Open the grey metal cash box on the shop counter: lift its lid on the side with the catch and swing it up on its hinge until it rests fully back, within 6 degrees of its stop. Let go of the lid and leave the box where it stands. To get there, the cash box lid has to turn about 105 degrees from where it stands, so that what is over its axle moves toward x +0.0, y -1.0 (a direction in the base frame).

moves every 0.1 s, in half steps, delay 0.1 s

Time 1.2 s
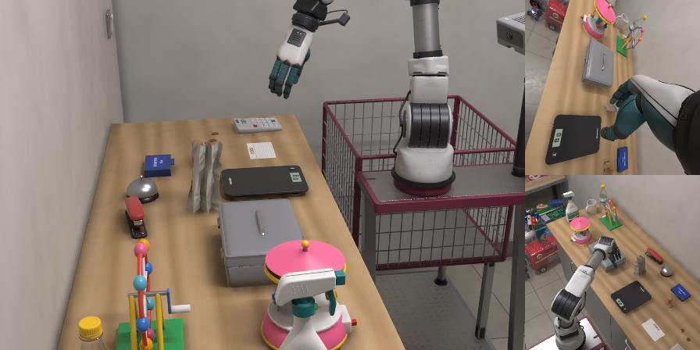C524 R513623658482593531456521412058t515511625i521583626m504585625r488586622e603560732

R511546407500530520500
R516550406499528518500
R518548412495526516500
R520548416494524518500
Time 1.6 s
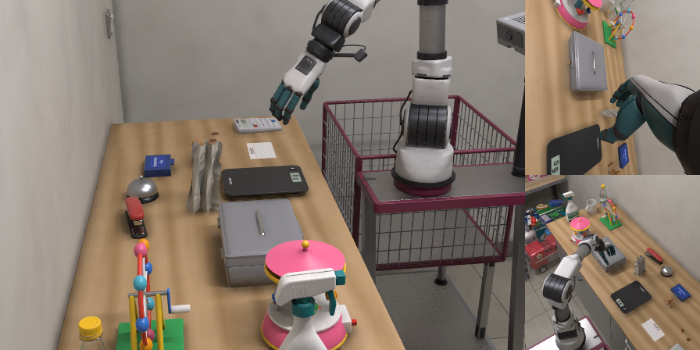C524 R515633638477590536436514425061t515509625i521585625m504585625r488586622e605556712

R523544426492520519500
R523542429489520519500
R522538434488518520500
R521538436489518521500
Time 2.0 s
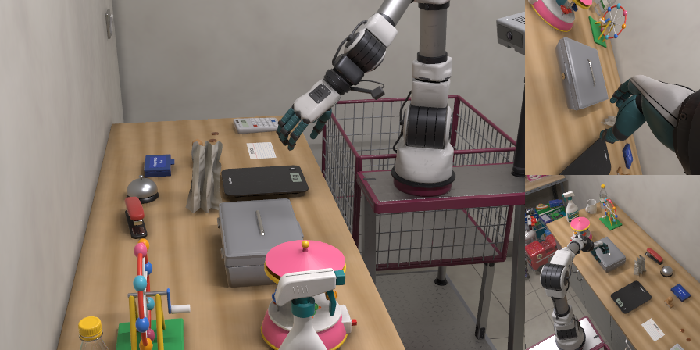C524 R519643621471589535424501435061t515509625i521585625m504585625r488586622e603556697

R519540440488518524500
R514540443485516527500
R513540442482516529500
R511540443482514532500
